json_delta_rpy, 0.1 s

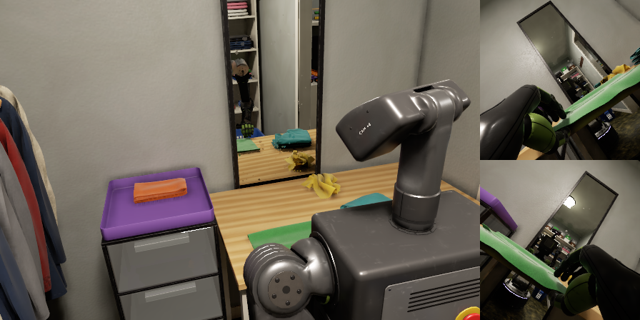R 439 -120 802, 83 18 -53, 52 11 85, 24, tips 15 28 124, 21 66 125, 4 67 125, -12 64 122, -27 66 109. L 439 114 801, 83 -18 -53, -52 11 -85, 15, tips 16 -34 123, 21 -62 124, 4 -66 124, -13 -63 122, -27 -66 109. Base. Camera -411 350 1580, 90 -17 -40, -21 -98 -6

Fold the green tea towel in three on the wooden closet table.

{"right": {"position": {"x": -0.2, "y": 0.0, "z": 2.9}, "grip": 0.18, "index": {"index_x": 0.0, "index_y": -1.1, "index_z": 0.1}, "ring": {"ring_x": 0.0, "ring_y": -1.4, "ring_z": 0.0}, "little": {"little_x": 0.0, "little_y": -0.9, "little_z": 0.0}}, "left": {"position": {"x": 0.1, "y": -0.4, "z": 2.9}, "grip": 0.17, "thumb": {"thumb_x": -0.1, "thumb_y": -1.1, "thumb_z": 0.3}, "middle": {"middle_x": 0.0, "middle_y": 1.2, "middle_z": 0.9}, "ring": {"ring_x": 0.0, "ring_y": 1.6, "ring_z": 0.0}, "little": {"little_x": 0.0, "little_y": 1.3, "little_z": 0.0}}}
